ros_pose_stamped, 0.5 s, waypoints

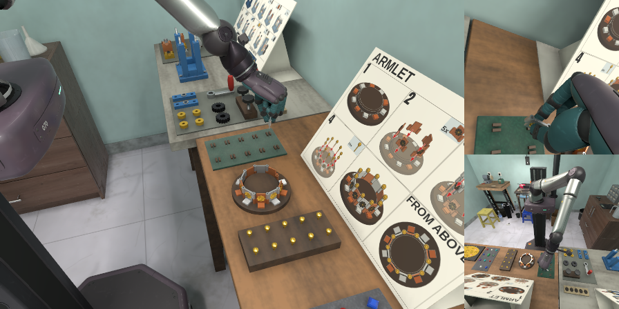R 588 146 79, 0 0 -100, 87 -49 0, 0, tips 15 38 124, 16 53 126, 6 44 65, -10 41 57, -21 40 52. Base. Camera 357 -486 525, 15 75 -64, 97 -24 -7
pose: {position: {x: 0.5882, y: 0.1463, z: 0.0794}, orientation: {x: 0.862, y: 0.507, z: 0.000, w: 0.000}}
gripper: {position: 0.0000}
thumb: {thumb_x: 0.0147, thumb_y: 0.0381, thumb_z: 0.1239}
index: {index_x: 0.0164, index_y: 0.0526, index_z: 0.1256}
middle: {middle_x: 0.0061, middle_y: 0.0438, middle_z: 0.0651}
ring: {ring_x: -0.0095, ring_y: 0.0406, ring_z: 0.0574}
little: {little_x: -0.0213, little_y: 0.0404, little_z: 0.0524}
base: {forward: 0.0000, left: 0.0000, turn_left: 0.000}

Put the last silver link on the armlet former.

pose: {position: {x: 0.5768, y: 0.0770, z: 0.0825}, orientation: {x: 0.997, y: -0.072, z: 0.005, w: 0.018}}
thumb: {thumb_x: 0.0159, thumb_y: 0.0483, thumb_z: 0.1208}
index: {index_x: 0.0182, index_y: 0.0409, index_z: 0.1212}
middle: {middle_x: 0.0061, middle_y: 0.0448, middle_z: 0.0626}
ring: {ring_x: -0.0103, ring_y: 0.0424, ring_z: 0.0559}
little: {little_x: -0.0214, little_y: 0.0415, little_z: 0.0512}
